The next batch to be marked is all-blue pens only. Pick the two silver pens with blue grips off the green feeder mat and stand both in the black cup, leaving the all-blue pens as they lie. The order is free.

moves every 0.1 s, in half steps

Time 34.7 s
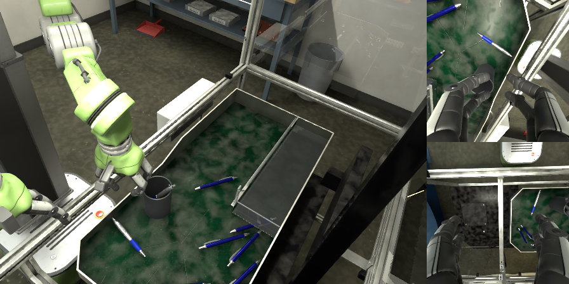C545 R434622307500600501555499584126t518426647i518574647m482574647r482426647e380587356 L463649360503599514402500520028t518522647i518478647m482478647r482522646e425598419

L489510495490466501500
L487512494490466501500
L487512494490466501500
L488514497492466501500
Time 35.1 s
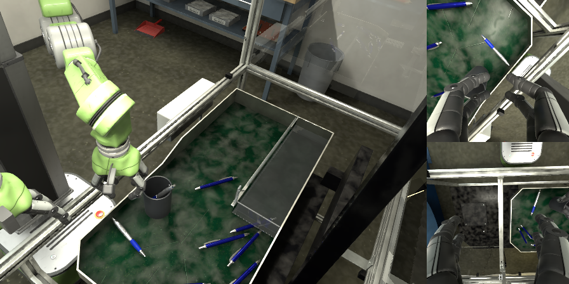C545 R434622307500600501554499584126t518426647i518574647m482574647r482426647e380586356 L461651358500600508400500495028t518522647i518478647m482478647r482522646e424599421

L490512497492466499500
L492514497494466499500
L492512497494466499500
L494516497494466499500
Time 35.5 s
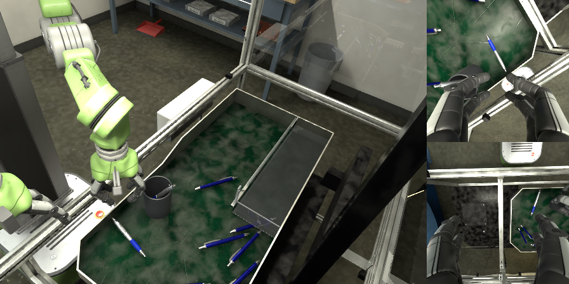C545 R434622307500600501554499584126t518426647i518574647m482574647r482426647e380586356 L460654357499600503404500471028t518522647i518478647m482478647r482522646e423600422

L494516499494466497500
L492520499496466498500
L492522499498464498500
L494528499498468500500
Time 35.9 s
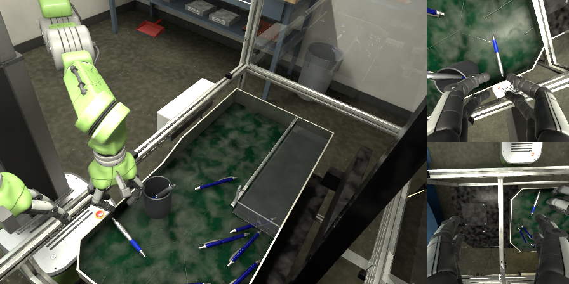C545 R434622307500600501554499584126t518426647i518574647m482574647r482426647e380586356 L458659356500600501415500448028t518522647i518478647m482478647r482522646e422602423

L498530500498470500500
L498530502498474500500
L496528502498478498500
L494528499498482500500
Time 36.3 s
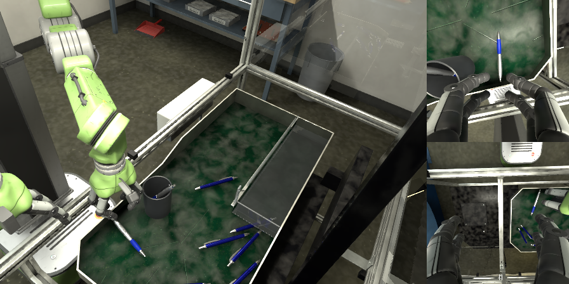C545 R434622307500600501554499584126t518426647i518574647m482574647r482426647e380586356 L458666355500600500426500433028t518522647i518478647m482478647r482522646e421605424

L496528500500486500500
L496526500500492500500
L496524500500496500500
L498520502
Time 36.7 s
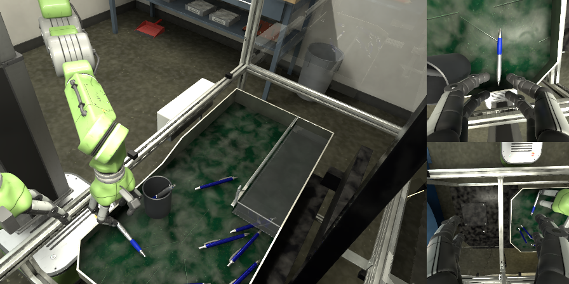C545 R434622307500600501554499584126t518426647i518574647m482574647r482426647e380586356 L457671355499600501429500429028t518522647i518478647m482478647r482522646e421607423

L500516502498498500500
L500512504
L500508504
L500502502
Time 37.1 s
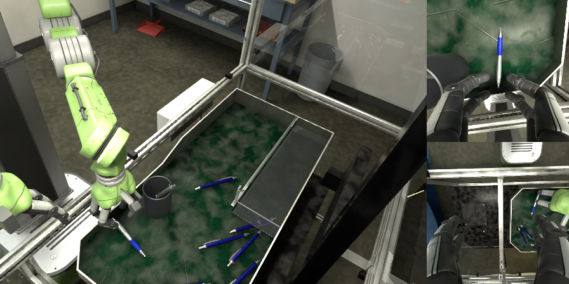C545 R434622307500600501554499584126t518426647i518574647m482574647r482426647e380586356 L457674355499600500430500429028t518522647i518478647m482478647r482522646e421608424

L500500502
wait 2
L500500504
L500506504
L498510504
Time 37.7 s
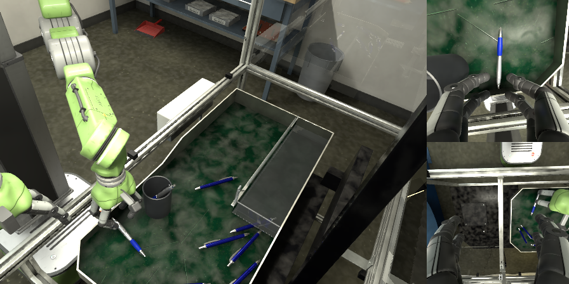C545 R434622307500600501554499584126t518426647i518574647m482574647r482426647e380586356 L457675354500600500430500429028t518522647i518478647m482478647r482522646e421609424

L498510502
L498508502e500510496
L498510502
L498512504
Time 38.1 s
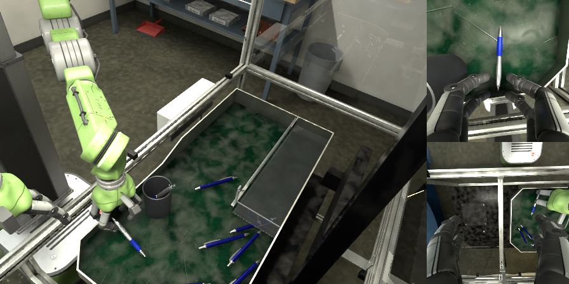C545 R434622307500600501554499584126t518426647i518574647m482574647r482426647e380587356 L457677354500600500430500429028t518522647i518478647m482478647r482522646e421611423

L500510504
L500510504
L498510502
L498510502
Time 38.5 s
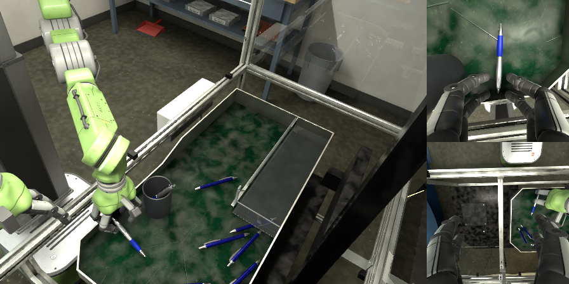C545 R434622307500600501554499584126t518426647i518574647m482574647r482426647e380587356 L457680354499600500430500429028t518522647i518478647m482478647r482522646e421612423

L500510504
L500510504
L500510504
L498510504
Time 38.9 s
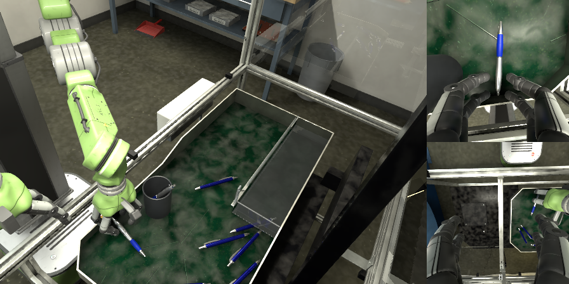C545 R434622307500600501554499584126t518426647i518574647m482574647r482426647e380587356 L457682355499600500430500429028t518522647i518478647m482478647r482522646e421613423

L498508504
L498508502
L500508502
L500508502
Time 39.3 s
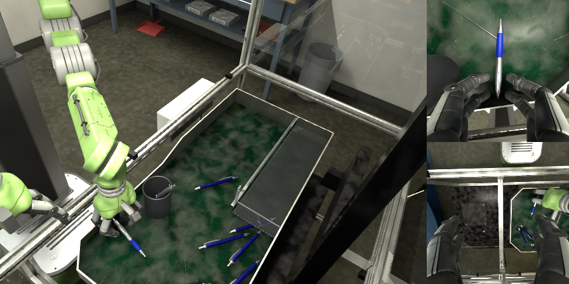C545 R434622307500600501554499584126t518426647i518574647m482574647r482426647e380587356 L457684354500600500430500429028t518522647i518478647m482478647r482522646e421614423

L498504502
L498502502
L498502502
L500502504
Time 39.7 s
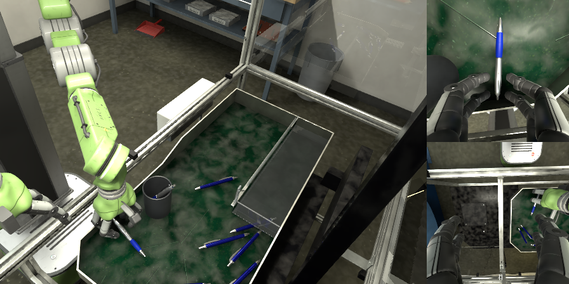C545 R434622307500600501554499584126t518426647i518574647m482574647r482426647e380587356 L457685354500600500430500429028t518522647i518478647m482478647r482522646e421614423

L500502504
hold
L500502502
L500502502
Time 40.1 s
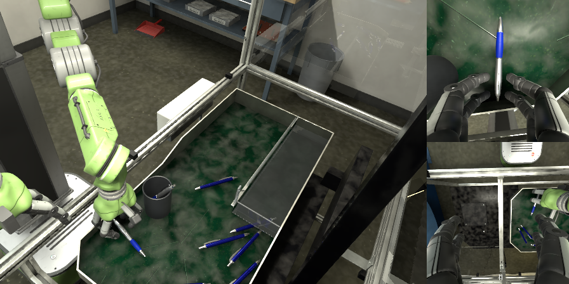C545 R434622307500600501554499584126t518426647i518574647m482574647r482426647e380587356 L457686354500600500430500429028t518522647i518478647m482478647r482522646e421614423

L500502502
hold
L500498504
hold
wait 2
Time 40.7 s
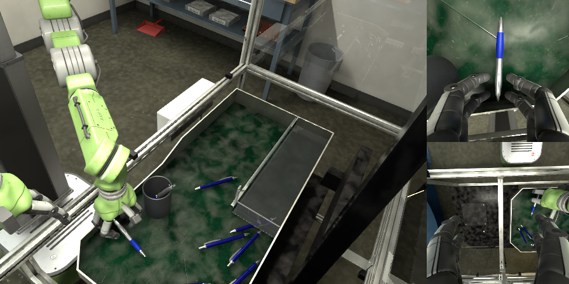C545 R434622307500600501554499584126t518426647i518574647m482574647r482426647e380587355 L457686354500600500430500429028t518522647i518478647m482478647r482522646e421614423

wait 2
Lt500496500i500504500m500505500r500496500
Lt500495500i500505500
Lt500495500i500505500m500505500r500495500
Lt500495500i500505500m500505500r500495500e502506496
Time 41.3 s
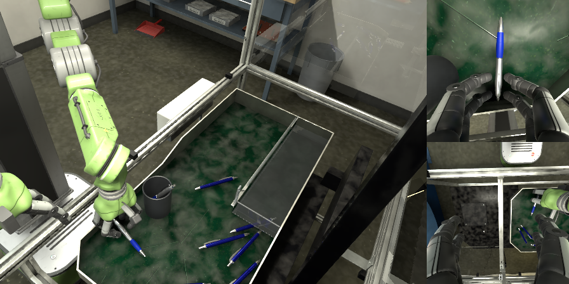C545 R434622307500600501554499584126t518426647i518574647m482574647r482426647e380587356 L457686354500600500430500429019t518517647i518482647m482482647r482518646e421614423

Lt500495500i500505500m500505500r500495500
Lt500495500i500505500m500505500r500495500
Lt500495500i500505500m500505500r500495500
Lt500497500i500502500m500505500r500495500
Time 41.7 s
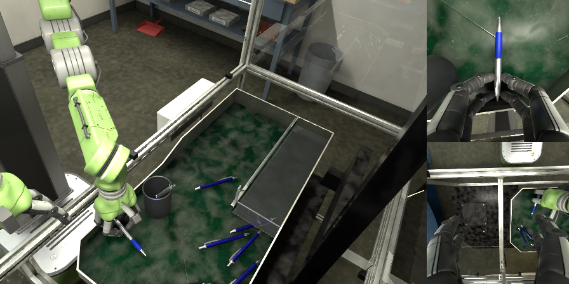C545 R434622307500600501554499584126t518426647i518574647m482574647r482426647e380587356 L457686354500600500430500429009t518512647i518487647m482488647r482512647e421615423

Lt500501500i500500499m500506500r500495500
Lt500497499i500504499m500503499r500498499
Lt500494498i500509497m500507497r500493497
Lt500491496i500512495m500511494r500490495
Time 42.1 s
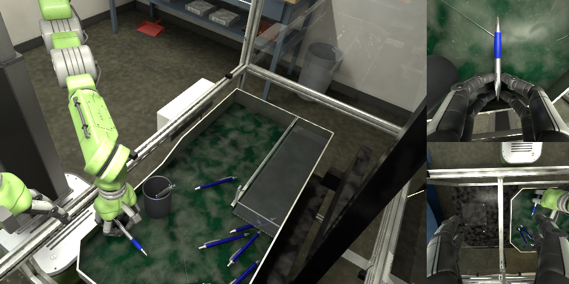C545 R434622307500600501554499584126t518426647i518574647m482574647r482426647e380587355 L457686354500600500430500429008t518511647i518487647m482489647r482511647e421615423

hold
Li500511496m500510496
Lt500493497m500509496
hold
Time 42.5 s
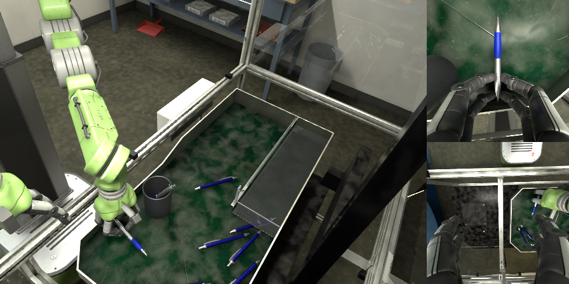C545 R434622307500600501554499584126t518426647i518574647m482574647r482426647e380587356 L457686354500600500430500429007t518511646i518488647m482490647r482510646e421615423

hold
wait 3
L498494502
Re502498498 L500490502e502506498
L500486504e502506498
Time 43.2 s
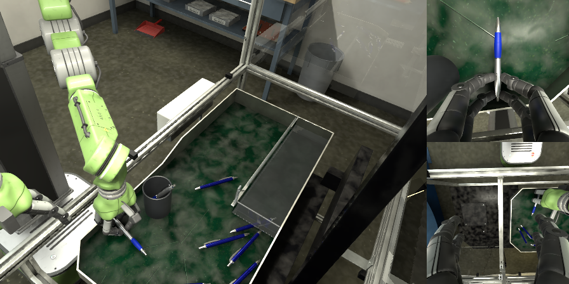C545 R434622307500600501554499584126t518426647i518574647m482574647r482426647e380586356 L457685354500600500430499429007t518511646i518488647m482490647r482510646e421616423

L500482504e502502498
L500478502e502496496
L500480500e503492494
L500476500e503488494
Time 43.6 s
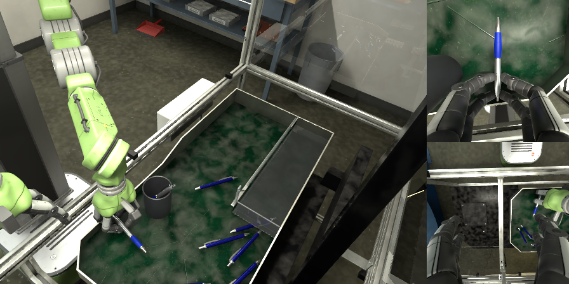C545 R434622307500600500554499584126t518426647i518574647m482574647r482426647e380586356 L457681354500600500430499429007t518511646i518488647m482490647r482510646e421615423

L498470502e502486496
L498466504e500488498
L498462504
L499458506
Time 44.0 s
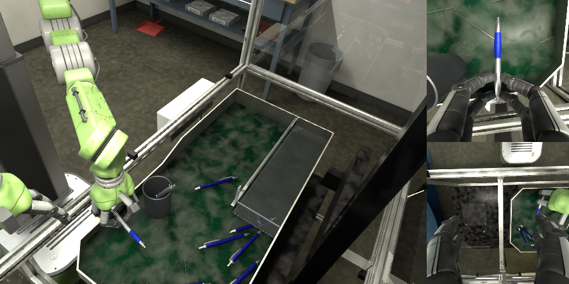C545 R434622307500600501554499584126t518426647i518574647m482574647r482426647e380586356 L457674354500600500430499429007t518511646i518488647m482490647r482510646e421613424

L500456504
L498456504
L498456504
L500456504
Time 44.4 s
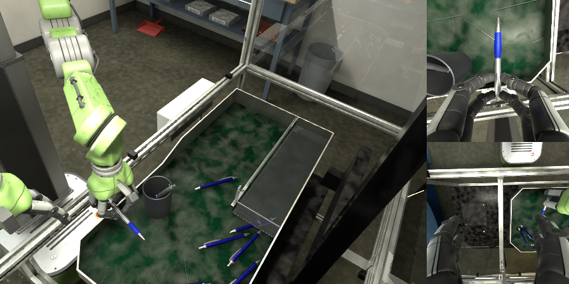C545 R434622307500600501554499584126t518426647i518574647m482574647r482426647e380586356 L457665354500600499430499429007t518511646i518488647m482490647r482510646e421608424

L500458504e505484493
L502462502e505490493
L504468502e507492493
L502476502e505490493
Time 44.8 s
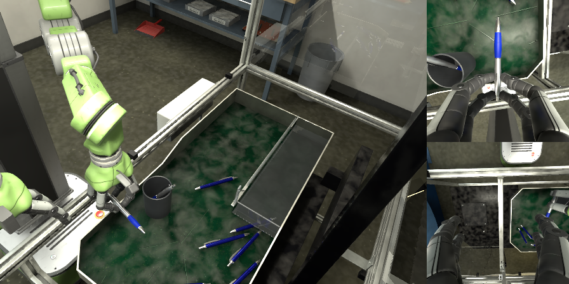C545 R434622307500600501554499584126t518426647i518574647m482574647r482426647e380586356 L457658355500600500430500429007t518511646i518488647m482490647r482510646e421606423

L500482504e503492494
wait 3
L500498504
hold
L500498504500502500500
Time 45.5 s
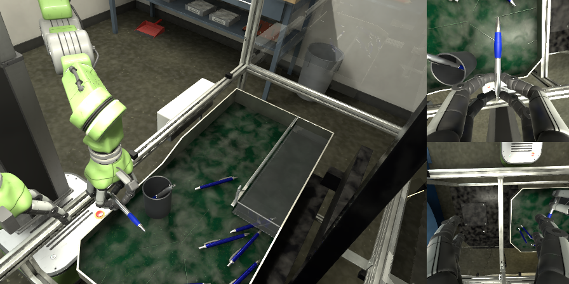C545 R434622307500600501554499584126t518426647i518574647m482574647r482426647e380586356 L457656355500600500430500429007t518511646i518488647m482490647r482510646e421605423

L500498504500504500500
L501498506500506500500
L503498508500510500500
L505498509500514500500
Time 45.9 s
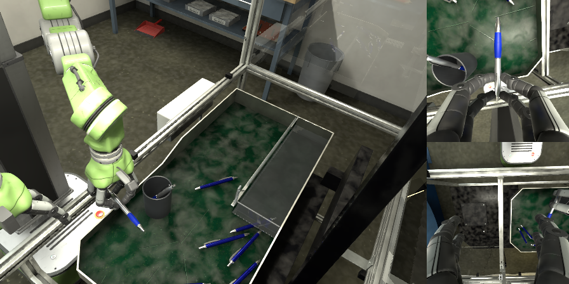C545 R434622307500600501554499584126t518426647i518574647m482574647r482426647e380586356 L457656355499600500427500432007t518511646i518488647m482490647r482510646e422605423

L507496509500518500500
L511494513500520500500
L510494515500524500500
L510494515500528500500
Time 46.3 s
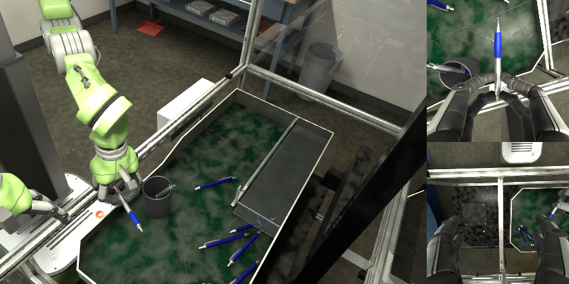C545 R434622307500600501554499584126t518426647i518574647m482574647r482426647e380586356 L459656357499600500418500443007t518511646i518488647m482490647r482510646e422606424

L512494515502530500500
L514494516504532500500
L514492516504532502500
L512492515504532502500
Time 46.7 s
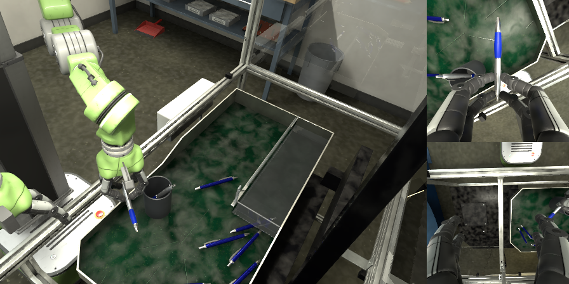C545 R434622307500600501554499584126t518426647i518574647m482574647r482426647e380586356 L462655360499600502407500463007t518511646i518488647m482490647r482510646e424605424

L513492513504532500500
L513492513504532500500
Re502498498 L515490514504532500500e511504493
L515490514506532501500
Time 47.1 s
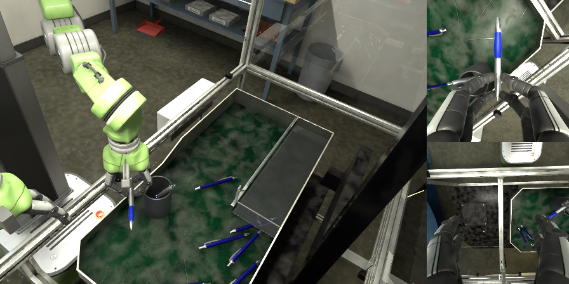C545 R434622307500600501555499584126t518426647i518574647m482574647r482426647e380586356 L465653362499600506401500486007t518511646i518488647m482490647r482510646e426605424

L515490514506532501500
L513492513508530501500
L513490513508530499500
L511490513508532499500
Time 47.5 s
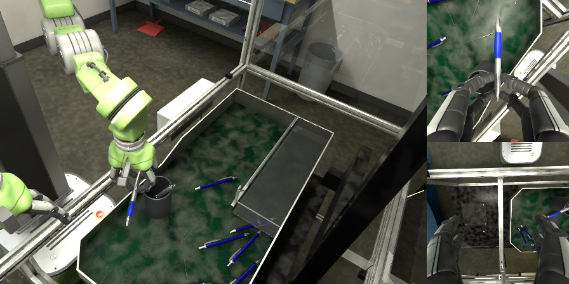C545 R434622307500600501554499584126t518426647i518574647m482574647r482426647e380586356 L468651365501599511400500509007t518511646i518488647m482490647r482510646e427604422

L513492513508532497500
L513490513508532497500
L513490512510530497500
L513490512511530495500
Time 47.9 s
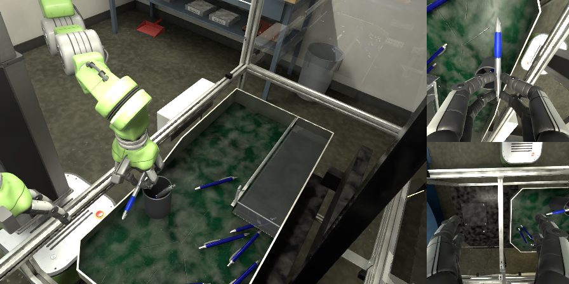C545 R434622307500600501554499584126t518426647i518574647m482574647r482426647e380586356 L471650367505598517405500531007t518511646i518488647m482490647r482510646e428603421

L513492510511530495500e501494490
L513492512511530495500e499492492
L513490512511530493500e497498494
L511490511511530493500e494504495
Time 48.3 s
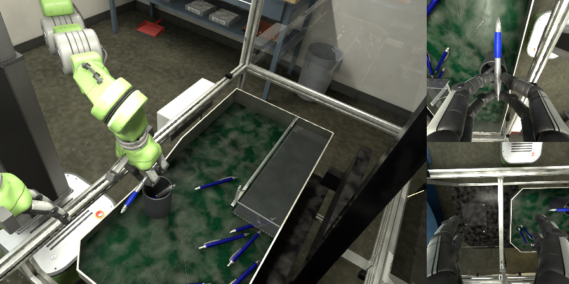C545 R434622307500600501554499584126t518426647i518574647m482574647r482426647e380586356 L474648369513596523414500551007t518511646i518488647m482490647r482510646e427603420

L509490511511530491500e493504495
L507488509511530491500e490502497
L505488509511528489500e488506499
L507488509511528489500e488510501
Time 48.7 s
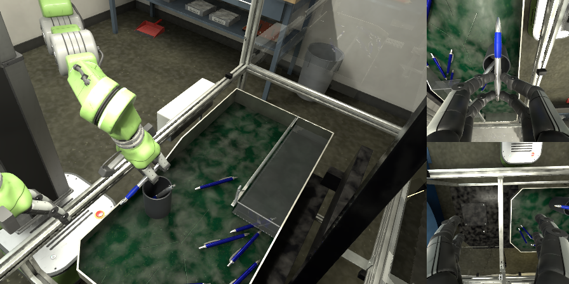C545 R434622307500600501554499584126t518426647i518574647m482574647r482426647e380586356 L477646370524593526427500568007t518511646i518488647m482490647r482510646e425603420

L505490509511528489500e486514502
L507488507510528487500e485516504
L507488507510528485500
L507488509510528485500
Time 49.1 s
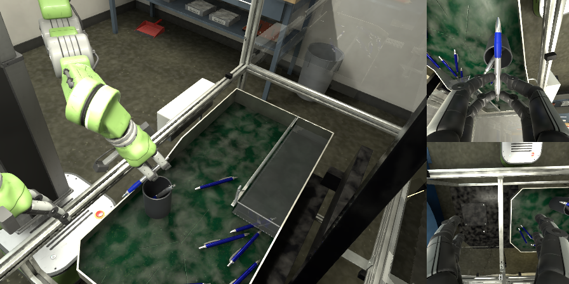C545 R434622307500600501555499584126t518426647i518574647m482574647r482426647e380586356 L479644371538588527443500582007t518511646i518488647m482490647r482510646e421607422

L505486509508528485500
L507488509508526485500
L507488507508526483500
L507488505508526481500
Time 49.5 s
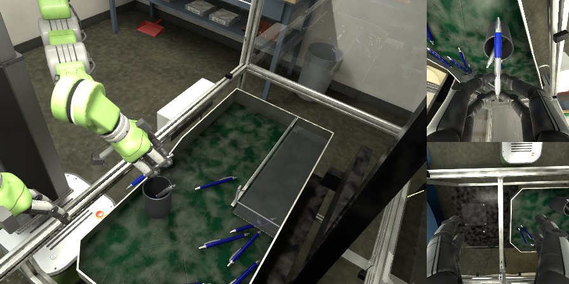C545 R434622307500600501554499584126t518426647i518574647m482574647r482426647e380586356 L481641372552582523460500592007t518511646i518488647m482490647r482510646e418615424

L506488505506526481500
L506488505506526483500
L503490506504526480500
L503492506504526480500
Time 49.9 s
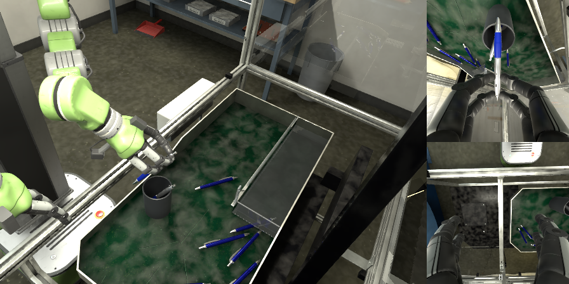C545 R434622307500600501554499584126t518426647i518574647m482574647r482426647e380586356 L483639372566573515478500598007t518511646i518488647m482490647r482510646e414622429

L503492508504526480500
L501494506502526478500
L499496506500526478500
L497496506500524478500
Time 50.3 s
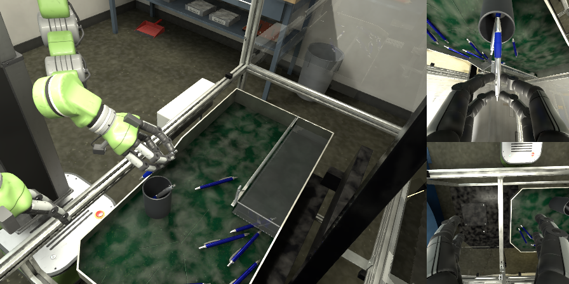C545 R434622307500600501554499584126t518426647i518574647m482574647r482426647e380586356 L483637373578562503497500600007t518511646i518488647m482490647r482510646e409630437

L497494506498524478500
L499496506498524478500
L499496506497524477500
L499498506496520479500
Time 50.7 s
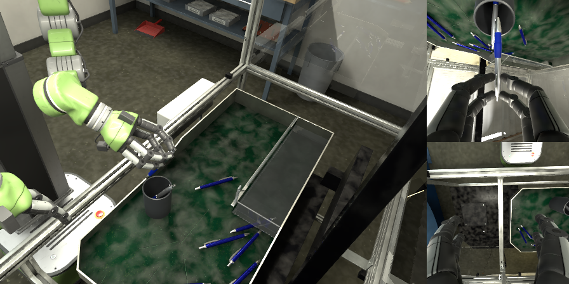C545 R434622307500600501554499584126t518426647i518574647m482574647r482426647e380586356 L484636373586550488514500599007t518511646i518488647m482490647r482510646e405637446

L497500506496518481500
L498500504496516483500
L498500504496514485500
L500498504497512490500
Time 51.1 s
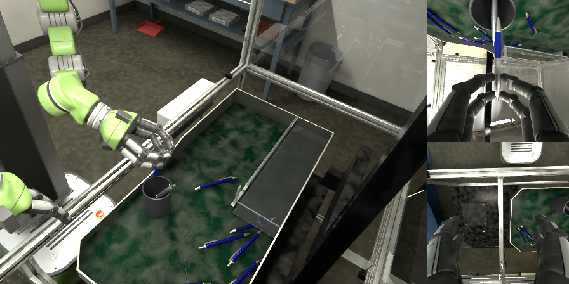C545 R434622307500600501554499584126t518426647i518574647m482574647r482426647e380586356 L483636373589539477526500597007t518511646i518488647m482490647r482510646e402641454

L499500506497510492500
L498500504497506494500
hold
L498498502500502498500
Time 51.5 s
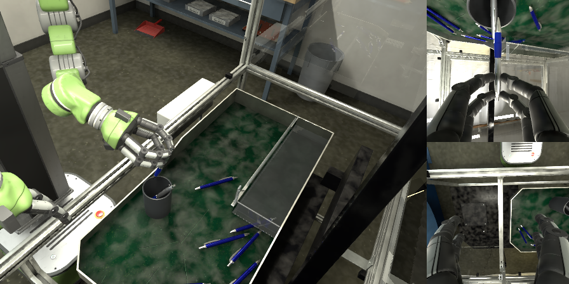C545 R434622307500600501554499584126t518426647i518574647m482574647r482426647e380586356 L483636373589535472530500595007t518511646i518488647m482490647r482510646e401643458

hold
Lt500494498m500510496
hold
hold
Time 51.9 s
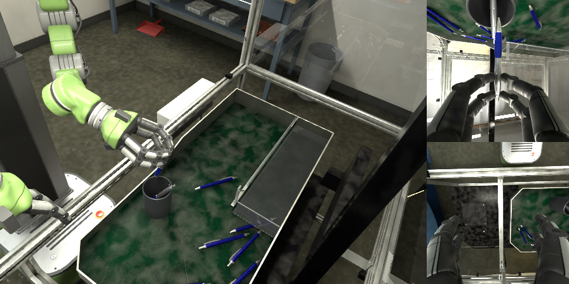C545 R434622307500600501554499584126t518426647i518574647m482574647r482426647e380586356 L483636373589534471531500595007t518511647i518488647m482490647r482510646e401643458

L498502504
L498504504
L498510504
L498516502
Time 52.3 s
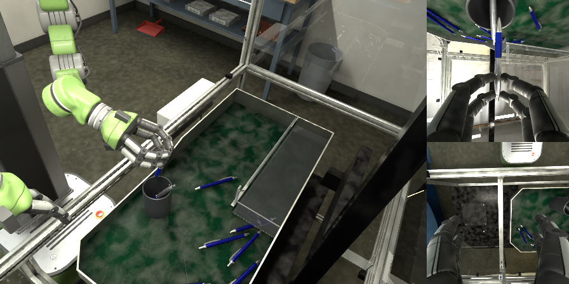C545 R434622307500600501554499584126t518426647i518574647m482574647r482426647e380586356 L483637374589534471531500595007t518511647i518488647m482490647r482510646e401643459

L498522502
L498524502
L498526504
L498526504
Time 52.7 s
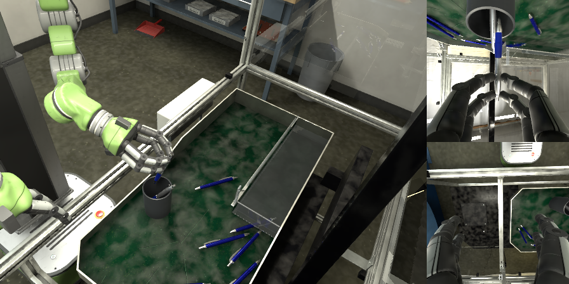C545 R434622307500600501554499584126t518426647i518574647m482574647r482426647e380586356 L483642374589534471531499595007t518511647i518488647m482490647r482510646e400644460

L497524506
L497524506
L498524504
L496524502
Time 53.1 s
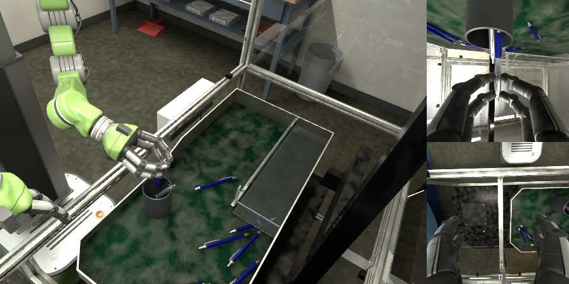C545 R434622307500600501554499584126t518426647i518574647m482574647r482426647e380586356 L483647374590534471531500595007t518511647i518488647m482490647r482510646e400645462

L496524504
L496526504
L498526504
L500526504
